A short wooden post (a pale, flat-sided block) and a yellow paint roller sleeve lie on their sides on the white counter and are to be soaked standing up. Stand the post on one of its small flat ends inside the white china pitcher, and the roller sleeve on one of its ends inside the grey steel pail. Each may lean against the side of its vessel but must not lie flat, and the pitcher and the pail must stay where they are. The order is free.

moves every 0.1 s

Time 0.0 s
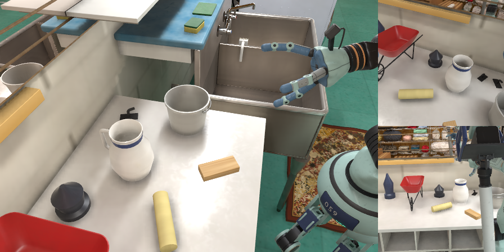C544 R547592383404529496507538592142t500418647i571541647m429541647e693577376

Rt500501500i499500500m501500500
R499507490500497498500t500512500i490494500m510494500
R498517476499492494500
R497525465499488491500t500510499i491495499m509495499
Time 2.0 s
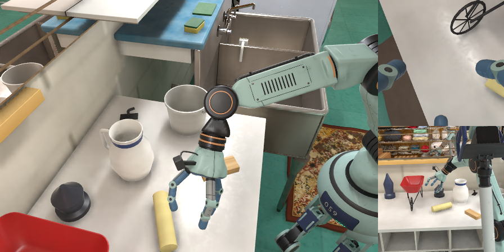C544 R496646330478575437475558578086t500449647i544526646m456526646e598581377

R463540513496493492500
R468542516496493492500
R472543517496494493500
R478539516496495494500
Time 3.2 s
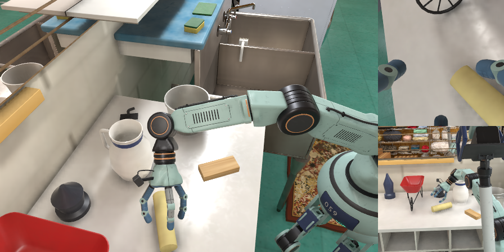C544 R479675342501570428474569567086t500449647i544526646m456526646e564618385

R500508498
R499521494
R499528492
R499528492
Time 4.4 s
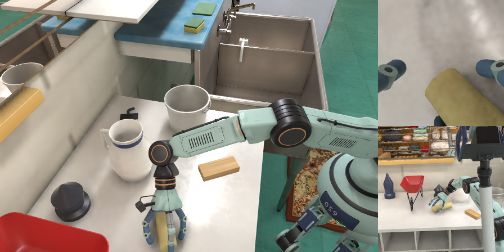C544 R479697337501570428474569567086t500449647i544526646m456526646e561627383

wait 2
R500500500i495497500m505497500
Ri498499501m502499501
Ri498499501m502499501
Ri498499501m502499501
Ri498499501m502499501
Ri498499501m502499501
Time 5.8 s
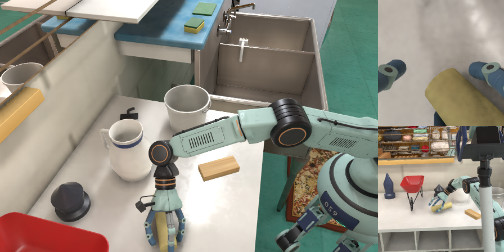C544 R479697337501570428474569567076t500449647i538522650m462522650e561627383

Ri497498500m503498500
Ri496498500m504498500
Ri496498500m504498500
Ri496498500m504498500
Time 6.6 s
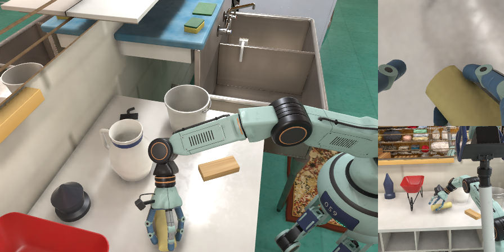C544 R479693337502570428476570567067t500449647i532518650m468518650e561626383

R507464509501500496500
R509462512501500496500
R511461515501499496500
R513462518501499496500
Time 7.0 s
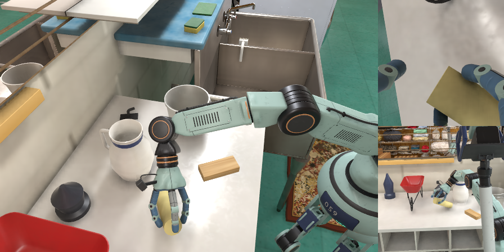C544 R483676343506570429479570568066t500449647i531517650m468518650e564618385

R515462521501500496500
R516463522501500496500
R517466522501499496500
R517469522501499496500
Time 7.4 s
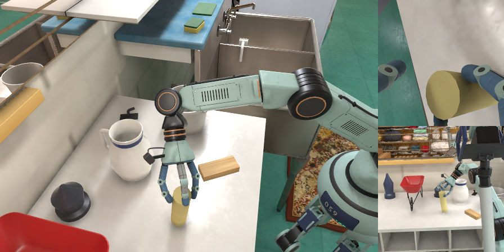C544 R491661353510571430483570569065t500449647i531517650m468518650e570608389

R517472521501500496500
R516474519500500497500
R512479515500499498500
R508486510500499498500
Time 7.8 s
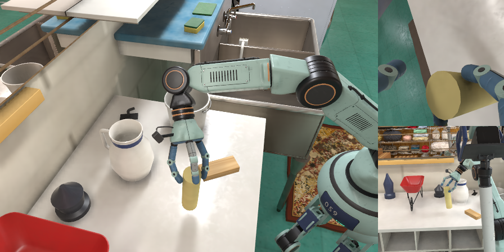C544 R498650360513571430486571569066t500449647i531517650m468518650e575601392

R504494505
R501498502
hold
hold
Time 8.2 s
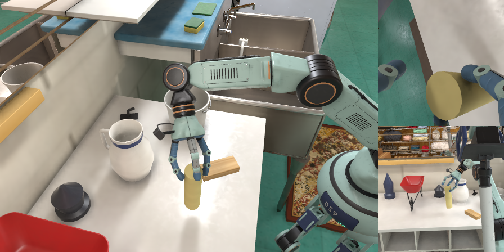C544 R498649361514570430486571569065t500449647i531517650m468518650e576601393

R499491518500508500500
R498482536500515500500
R499478545500518500500
R498479546501519500500
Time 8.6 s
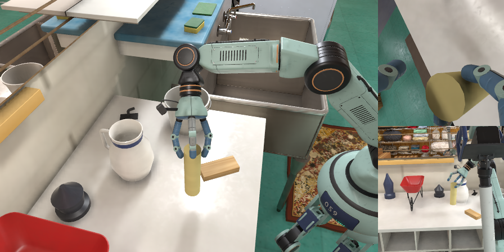C544 R497642376498570429502571570065t500449647i531517650m469518650e581595397

R497479547501520500500
R498478549500521500500
R498476550500521500500
R498475549500521500500
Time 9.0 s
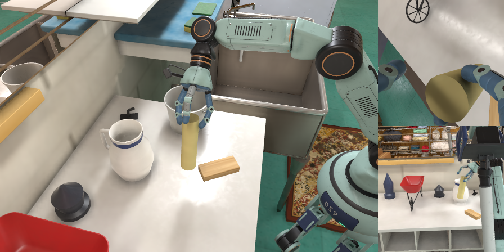C544 R496632398477570433523571566065t500449647i530517650m469518650e590588404

R497475549501522500500
R497476549501522500500
R498479547500522500500
R498482547500522500500
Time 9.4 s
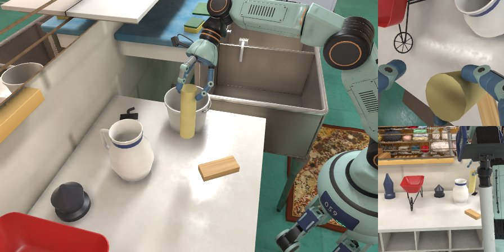C544 R495622419456571444544571555065t500449647i530517650m469518650e596584409

R498486546501522500500
R497490545501523500500
R498495544500523500500
R499499543500523500500i497499500
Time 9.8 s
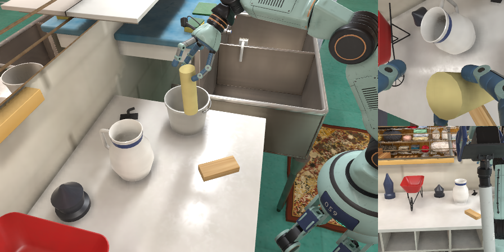C544 R495619440440571462560571537065t500449647i530517650m469518650e601582411

R500501541501523500500
R501504539501523500500
R502508538501523500500i497499500
R501512536501522500500
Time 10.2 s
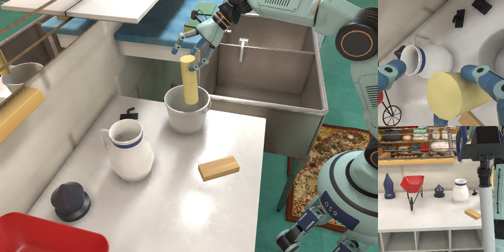C544 R495621458431571485569571514065t500449647i530517651m469518650e605580411

R501519532501519500500
R500526526501517500500
R500534518501514500500
R499540510501511500500
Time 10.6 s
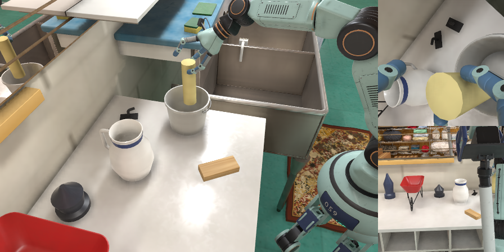C544 R496633469429571502571571498064t500449647i529516651m469518650e606579411

R499543506500508500500
R499543504500506500500
R500540502501505500500
R500537500501504499500
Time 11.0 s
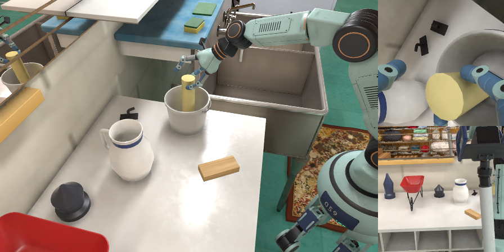C544 R495651470430571508570571492064t500449647i529516651m469518650e603581411

R501532500500503499500
R501526500
R501518500500501500500
R500512500
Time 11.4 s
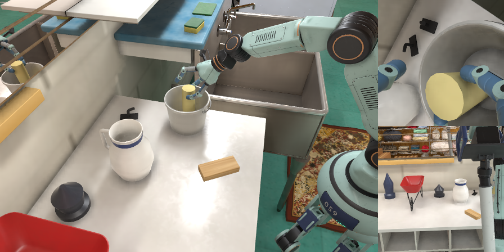C544 R496661471430571510570571490064t500449647i529516651m469518650e601583412

R500507499
R500505499
R500503499
hold
R499501500
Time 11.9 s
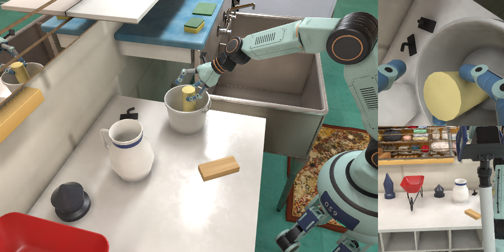C544 R496663470430571510570571490064t500449647i530515651m468516650e600583413

hold
Ri498501500m502501500
Ri499500500m501500500
Rt500499500i501501500m499501500
Rt500496500i503502500m497502500
Rt500494500i505503499m495503499
Rt500484500i520514495m479514496
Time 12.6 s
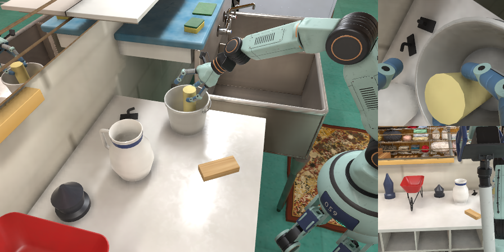C544 R496663470430571510570570490073t500444647i534517650m464518650e600583413

Rt500475500i529519495m474517496
Rt500482500i523516496m479514497
Rt500493499i512508498m490506498
Rt500504500i503502500m498502500
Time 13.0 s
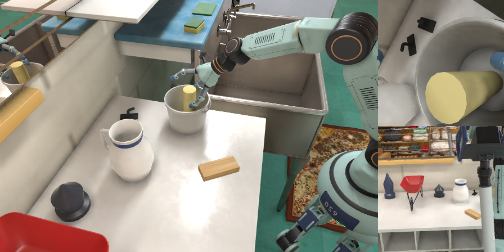C544 R496663470430571510570570490125t500424647i559534646m441534646e600583413

Rt500507500i500500501
Rt500508500i499500500m501500500
R500498500
R501486500
R501473500
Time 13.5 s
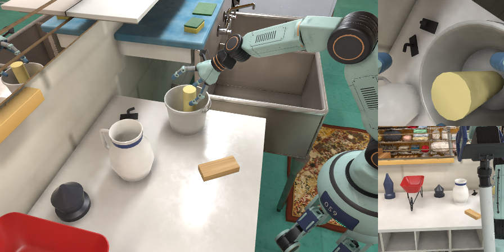C544 R496659470430571510570571490118t500433647i558534646m442533646e601583412

R500467500
R499466500
R499474500
R499481500
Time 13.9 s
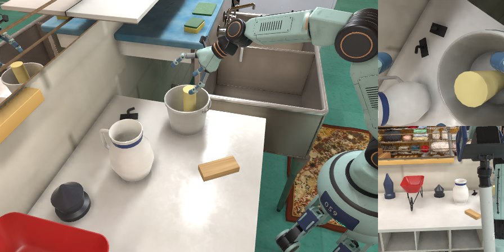C544 R495646470430571510570570490118t500433647i558534646m442533646e604580410

R499489501
hold
hold
hold
R507493486500496500500t500503500i494497500m506497500
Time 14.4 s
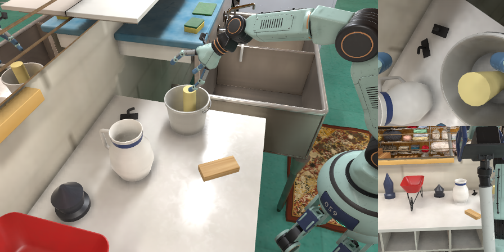C544 R495644470430571510570570490118t500433647i558534646m442533646e604580410

R515485473499492500500t500509500i490494500m510494500
R521482465498491499500t500509500i495497500m505497500
R523485463498490499500t500508500i495497500m505497500
R524490462499490499500t500499500i494497500m506497500
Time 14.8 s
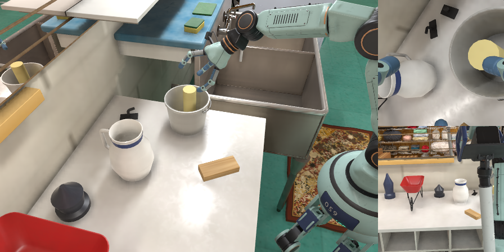C544 R503638456430571500571570498100t500442647i551529646m450529646e612574403

R525496461499490499500t500509501i480489499m520489499
R526504462499490499500t500501500i499500500m500499500
R527511464499491500500t500501499m495502500
R525519467499492500500t500498499
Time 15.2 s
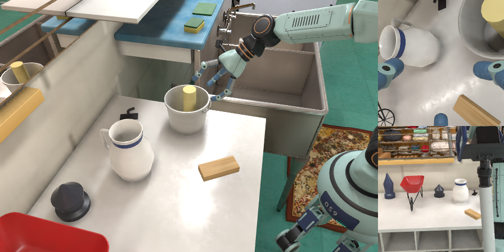C544 R514639439430571490571570507088t500445647i544526647m456525647e622569394

R524525468499492500500i504502500
R523530470500493500500
R523533472500494500500
R523535473500495500500
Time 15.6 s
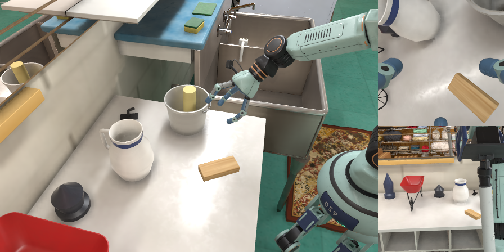C544 R524652425431571483569571514094t500445646i547528647m452527646e628568389

R522536476500496500500
R520536479501496500500
R517535483501497500500
R515532485501497499500
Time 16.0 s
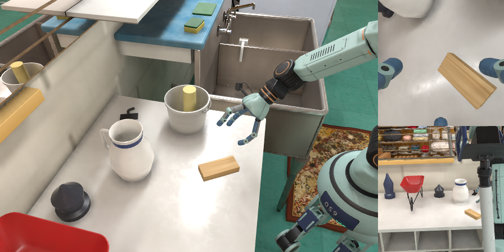C544 R532667416432570480568571519094t500445646i547528647m452527646e628568388

R513527488
R510520491500498500500
R506514494
R502508497
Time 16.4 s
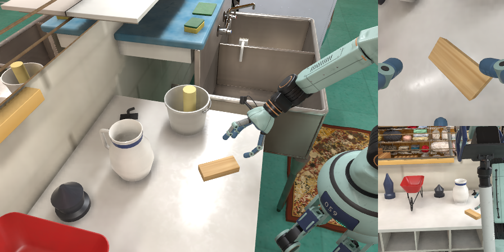C544 R536676411432571479567571521094t500445646i547528647m452527646e626568389

hold
hold
hold
R497513498
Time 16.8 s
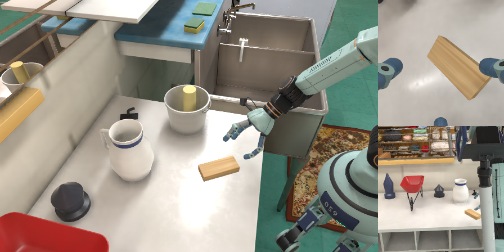C544 R536678411432571479567571521094t500445646i547528647m452527646e625568389

R493526497
R493530497
R495528498
R496525498
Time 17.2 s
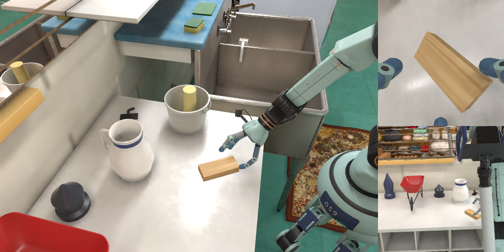C544 R534690410433571478568571521094t500445646i547528647m452527646e615572394

R496521499
R496517499
R497514499
R498510499
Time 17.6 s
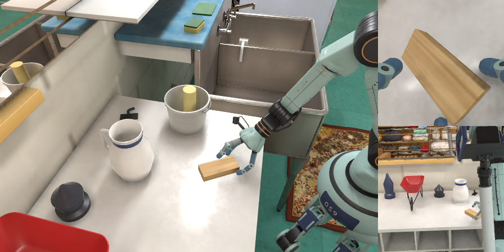C544 R532697410433571479568571521094t500445646i547528647m452527646e607576398

R499507499
hold
hold
hold
Ri493496500m507496500
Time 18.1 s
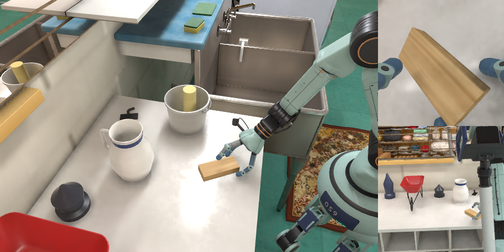C544 R532699409433571479567571521094t500445646i547528647m452527646e605577398

Ri498498501m503499501
Ri498498501m503499501
Ri498498501m503499501
Ri497499501m503498501
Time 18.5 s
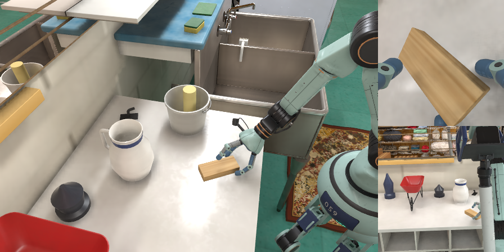C544 R532699409433571479568571521087t500445646i543525648m457525647e605577398

Ri497499501m502498501
Ri497499501m502498501
Ri497498501m503499501
Rm503499501
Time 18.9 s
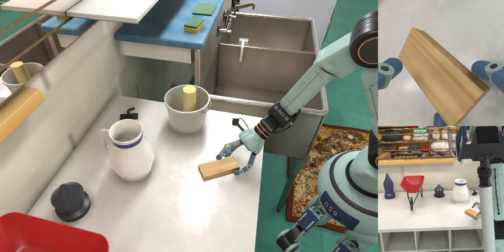C544 R532699409433571479568571521082t500445646i540523649m460523649e605577398

Ri497498501m503499501
Ri497498501m503498501
Ri497498501m503498501
Ri496498501m504498501
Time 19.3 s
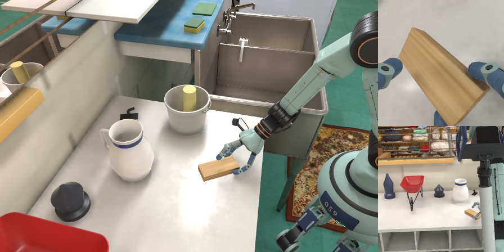C544 R532699409433571479568571521078t500445646i537521650m463522650e605577398

Ri495498500m504498500
Ri495497500m504497500
Ri494497499m505497500
Rm505498500
R499499500500499500500i495499500m505499500
R494488501500496500500
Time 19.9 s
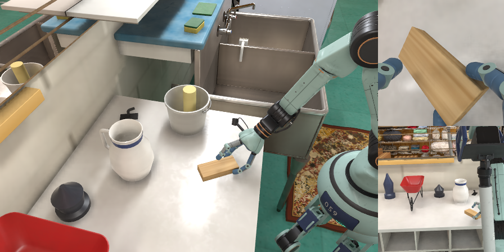C544 R531698409433571478567571522076t500445646i536520650m463520651e605577398

R488476503500493500500
R484471504500490500500
R481471504500487500500
R478472504500484500500
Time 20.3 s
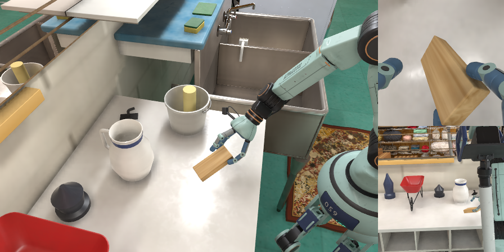C544 R524686411438571467563571533076t500445646i536520651m463520651e609575398

R476474504500483500500
R477478503500482500500
R478482500500482500500
R480485498500482501500
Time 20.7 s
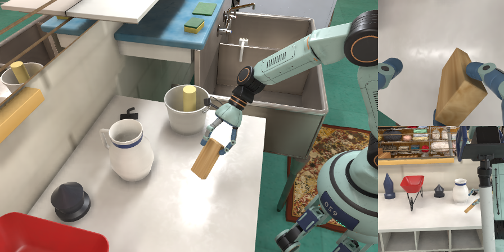C544 R514676411449571452552570549076t500445646i536520651m463520651e604578402

R481488497499481501500
R482490495499481500500
R483491494500481500500
R484493493500481500500
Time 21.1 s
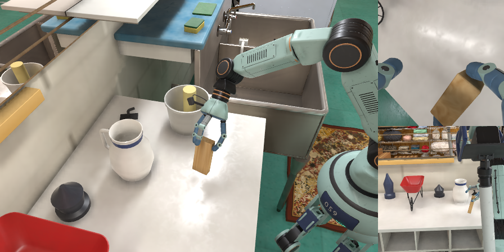C544 R507672409465571439536570562076t500445646i536520651m463520651e595585407

R486494492499482500500
R488496491499482501500
R491497490500482501500
R493498489500482500500
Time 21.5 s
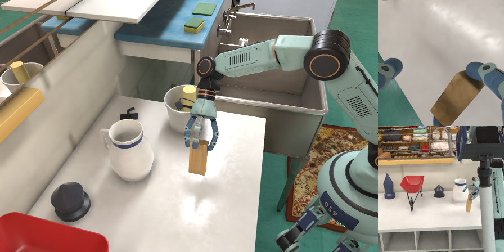C544 R503670405483571432517570569076t500445646i536520651m463520651e586593410

R493498489499482500500
R494500489499483500500
R495501489500486500500
R497502490500490500500
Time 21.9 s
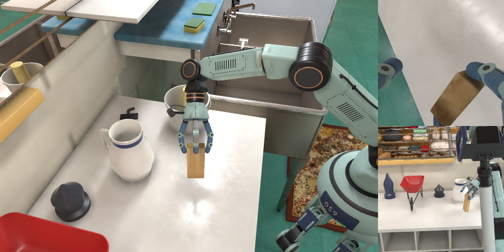C544 R501671400500571430501570571076t500445646i536520651m463520651e578602410

R498503491499493500500
R499504495
R499503497500499500500
R500501498
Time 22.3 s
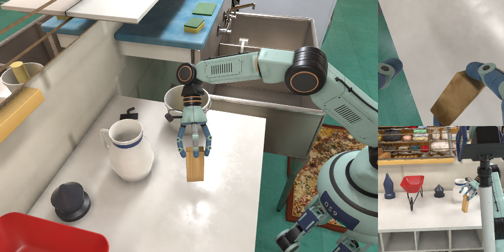C544 R500672398503571429497571571076t500445646i536520651m463520651e576605410

hold
hold
hold
R500500500i497499500m503499500
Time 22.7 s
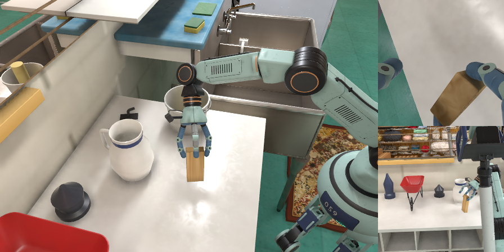C544 R500672398503571429497571571076t500445646i536520651m463520651e576605410

Ri499500500m501500500
Rt500498500i502501500m498501500
Rt500495500i504502499m496502499
Rt500491500i510506497m490506497
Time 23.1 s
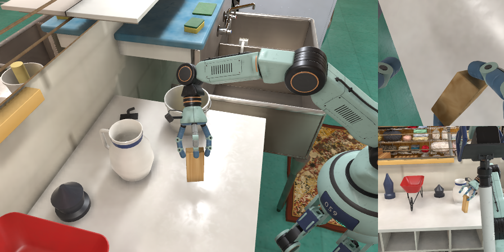C544 R500672398503571429497571571083t500441646i539522650m460522650e576605410

Rt500485500i520512495m481512495
Rt500491500i515509497m486509497
Rt500499500i508505498m493504498
Rt500506500i500501499m500500499
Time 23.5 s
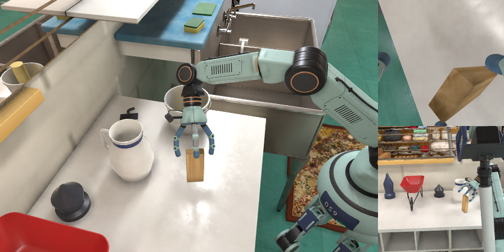C544 R500672398503571429497571571112t500432647i554531647m446531647e576605410

Rt500508500i498499500m502499500
R500493500t500506500
R500479499
R501471499
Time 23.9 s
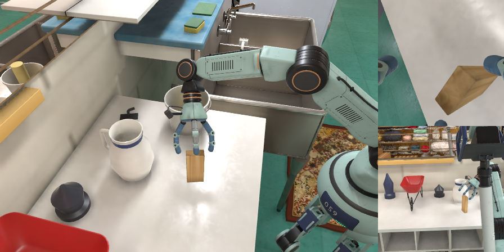C544 R500666397503571429497571571105t500439647i552530647m448530647e577604409

R501472499t500501500
R500480500
R500490500
hold
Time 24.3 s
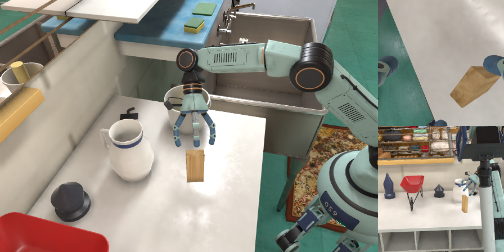C544 R501659397503571430497571571104t500440647i552530647m448530647e578601409

hold
hold
hold
hold
